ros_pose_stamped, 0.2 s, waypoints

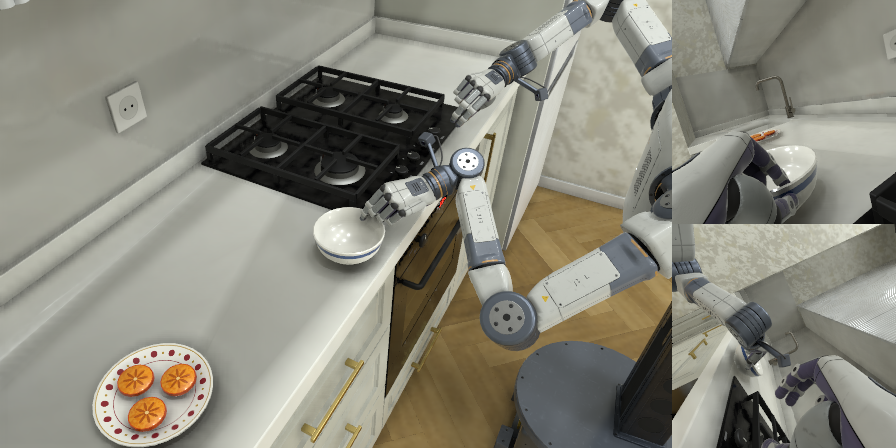R 524 -29 136, 51 48 -71, -3 84 55, 43, tips 15 18 124, 24 76 125, 7 76 125, -10 40 66, -22 39 59. L 624 286 51, 62 29 -73, -29 -78 -55, 0, tips 16 -40 123, 16 -55 124, 6 -45 63, -10 -43 56, -22 -42 51. Base. Camera 317 1096 758, 33 -69 -64, -91 -42 -1
right_pose: {position: {x: 0.5241, y: -0.0285, z: 0.1360}, orientation: {x: 0.062, y: 0.924, z: 0.279, w: 0.255}}
right_gripper: {position: 0.0428}
right_thumb: {thumb_x: 0.0149, thumb_y: 0.0180, thumb_z: 0.1240}
right_index: {index_x: 0.0238, index_y: 0.0759, index_z: 0.1253}
right_middle: {middle_x: 0.0067, middle_y: 0.0758, middle_z: 0.1250}
right_ring: {ring_x: -0.0099, ring_y: 0.0402, ring_z: 0.0659}
right_little: {little_x: -0.0215, little_y: 0.0394, little_z: 0.0594}
left_pose: {position: {x: 0.6243, y: 0.2859, z: 0.0515}, orientation: {x: -0.902, y: 0.232, z: -0.282, w: 0.232}}
left_gripper: {position: 0.0000}
left_thumb: {thumb_x: 0.0157, thumb_y: -0.0400, thumb_z: 0.1230}
left_index: {index_x: 0.0165, index_y: -0.0550, index_z: 0.1243}
left_middle: {middle_x: 0.0065, middle_y: -0.0449, middle_z: 0.0629}
left_ring: {ring_x: -0.0104, ring_y: -0.0433, ring_z: 0.0556}
left_little: {little_x: -0.0223, little_y: -0.0417, little_z: 0.0505}
base: {forward: 0.0000, left: 0.0000, turn_left: 0.000}

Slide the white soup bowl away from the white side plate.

right_pose: {position: {x: 0.5242, y: -0.0287, z: 0.1361}, orientation: {x: 0.062, y: 0.924, z: 0.279, w: 0.255}}
right_gripper: {position: 0.0427}
right_thumb: {thumb_x: 0.0149, thumb_y: 0.0178, thumb_z: 0.1240}
right_index: {index_x: 0.0236, index_y: 0.0765, index_z: 0.1260}
right_middle: {middle_x: 0.0067, middle_y: 0.0751, middle_z: 0.1250}
right_ring: {ring_x: -0.0100, ring_y: 0.0396, ring_z: 0.0660}
right_little: {little_x: -0.0213, little_y: 0.0395, little_z: 0.0594}
left_pose: {position: {x: 0.6239, y: 0.2771, z: 0.0514}, orientation: {x: -0.902, y: 0.232, z: -0.282, w: 0.232}}
left_thumb: {thumb_x: 0.0162, thumb_y: -0.0445, thumb_z: 0.1215}
left_index: {index_x: 0.0172, index_y: -0.0495, index_z: 0.1223}
left_middle: {middle_x: 0.0064, middle_y: -0.0449, middle_z: 0.0627}
left_ring: {ring_x: -0.0102, ring_y: -0.0427, ring_z: 0.0558}
left_little: {little_x: -0.0219, little_y: -0.0417, little_z: 0.0505}
base: {forward: 0.0001, left: 0.0000, turn_left: 0.000}
